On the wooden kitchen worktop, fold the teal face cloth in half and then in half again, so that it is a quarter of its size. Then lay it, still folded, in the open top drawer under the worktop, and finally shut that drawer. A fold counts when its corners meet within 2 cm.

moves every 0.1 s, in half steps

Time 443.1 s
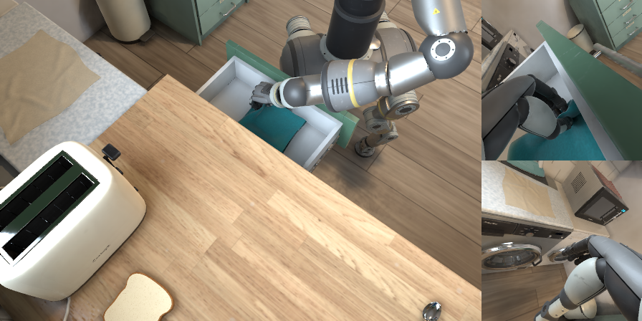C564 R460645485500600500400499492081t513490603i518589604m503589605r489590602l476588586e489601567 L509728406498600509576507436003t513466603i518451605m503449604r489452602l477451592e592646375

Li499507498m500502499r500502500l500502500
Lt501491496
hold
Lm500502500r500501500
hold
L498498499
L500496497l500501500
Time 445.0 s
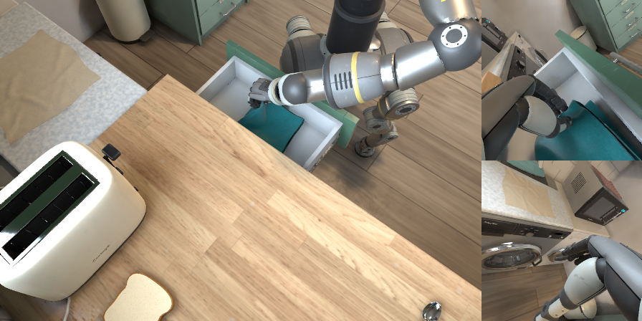C564 R461645485499600500400499492081t513490603i518589604m503589605r489590602l476588586e489601567 L507716400498600509576507436001t513465603i517451605m503452604r489456602l477454592e591635372

hold
hold
hold
hold
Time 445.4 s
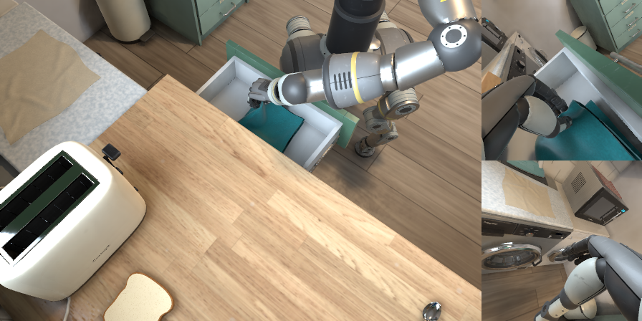C564 R460645485499600500400499492081t513490603i518589604m503589605r489590602l476588586e489602567 L507716400498600509576507436001t513465603i517451605m503452604r489456602l477454592e591635371

hold
L502506504
L505508509501500498500
L505510512
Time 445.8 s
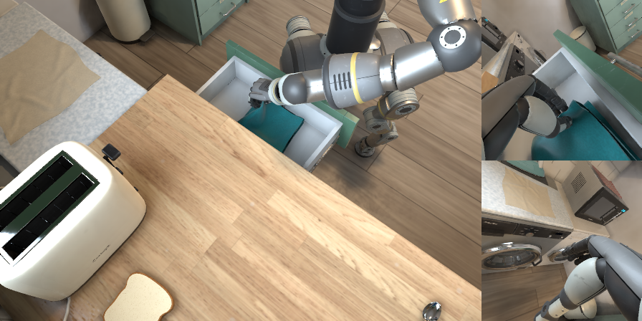C564 R460645485499600500400499492081t513490603i518589604m503589605r489590602l476588586e489602567 L508717401499600509576507436001t513465603i517451605m503452604r489456602l477454592e591636371

L504510511500500497500
L502512510
L501512508500500497500
L501514508
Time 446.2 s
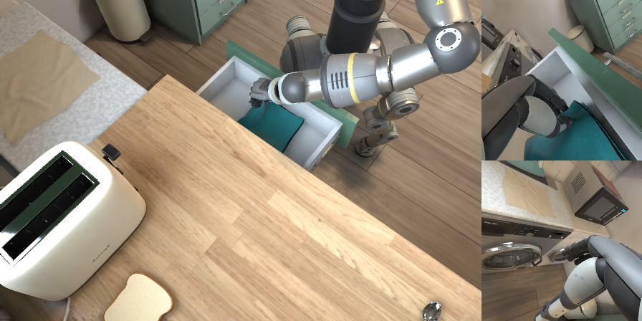C564 R460645485500600500400499492081t513490603i518589604m503589605r489590602l476588586e489602567 L508720403501600509576505436001t513465603i517451605m503452604r489456602l477454592e590637372

L499516507498500499500
L498518506498500499500
L495516506498500499500
L496516505
